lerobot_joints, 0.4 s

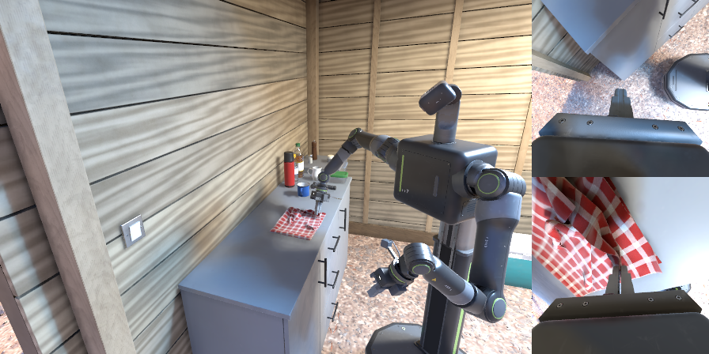R joints -51 83 93 122 -28 38, 237 -593 35, 34 20 -92, -92 -14 -37, 3. L joints 20 18 115 50 -107 -66, 498 175 160, 25 -49 -83, -96 1 -29, 0. Torso joints 802. Camera 1047 769 830, -33 -88 -34, -93 37 -6
{"right_j1.pos": -50.6, "right_j2.pos": 82.8, "right_j3.pos": 92.9, "right_j4.pos": 122.0, "right_j5.pos": -28.2, "right_j6.pos": 38.4, "right_grip.pos": 2, "left_j1.pos": 20.5, "left_j2.pos": 17.7, "left_j3.pos": 115.4, "left_j4.pos": 49.7, "left_j5.pos": -107.4, "left_j6.pos": -65.7, "left_grip.pos": 0, "t1.pos": 801.8}

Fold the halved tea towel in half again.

{"right_j1.pos": -50.7, "right_j2.pos": 79.7, "right_j3.pos": 83.3, "right_j4.pos": 145.1, "right_j5.pos": -38.6, "right_j6.pos": -2.8, "right_grip.pos": 0, "left_j1.pos": 20.5, "left_j2.pos": 17.7, "left_j3.pos": 115.4, "left_j4.pos": 49.7, "left_j5.pos": -107.4, "left_j6.pos": -65.7, "left_grip.pos": 0, "t1.pos": 801.7}
